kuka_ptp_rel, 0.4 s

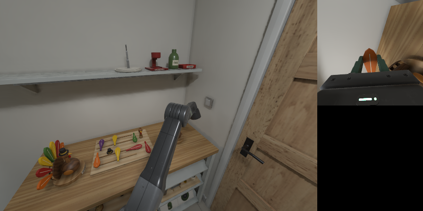R joints 51 62 37 63 59 -7, 669 -535 1057, 88 12 -46, -41 -30 -86, 41. Torso joints 494. Base. Camera -83 -37 1569, 84 -34 -42, -37 -93 0

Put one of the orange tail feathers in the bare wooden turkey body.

PTP_REL {A1 7.96, A2 13.19, A3 -11.11, A4 24.03, A5 4.92, A6 -21.78}
GRIP(35.8)
